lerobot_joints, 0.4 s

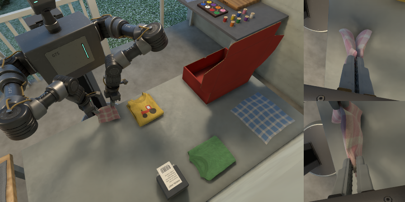R joints 99 12 -101 138 -68 -10 134, 337 -47 922, 4 23 -97, 99 -17 0, 9. L joints 105 15 -110 132 -55 -3 105, 354 51 922, -5 -24 -97, 99 -16 -1, 3. Torso joints 714. Base. Camera 986 -111 1777, -47 33 -82, 63 77 -5
{"right_j1.pos": 98.9, "right_j2.pos": 11.7, "right_j3.pos": -100.6, "right_j4.pos": 138.1, "right_j5.pos": -68.0, "right_j6.pos": -10.2, "right_j7.pos": 134.4, "right_grip.pos": 8, "left_j1.pos": 104.5, "left_j2.pos": 14.7, "left_j3.pos": -109.5, "left_j4.pos": 132.0, "left_j5.pos": -55.2, "left_j6.pos": -3.2, "left_j7.pos": 105.3, "left_grip.pos": 2, "t1.pos": 713.6, "forward.pos": 0.0, "left.pos": 0.0, "turn_left.pos": 0.0}

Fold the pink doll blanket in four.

{"right_j1.pos": 95.4, "right_j2.pos": 18.0, "right_j3.pos": -99.4, "right_j4.pos": 128.2, "right_j5.pos": -64.4, "right_j6.pos": 0.3, "right_j7.pos": 120.7, "right_grip.pos": 5, "left_j1.pos": 102.6, "left_j2.pos": 15.8, "left_j3.pos": -109.9, "left_j4.pos": 121.2, "left_j5.pos": -54.6, "left_j6.pos": 9.9, "left_j7.pos": 96.9, "left_grip.pos": 0, "t1.pos": 713.6, "forward.pos": 0.0, "left.pos": 0.0, "turn_left.pos": 0.0}
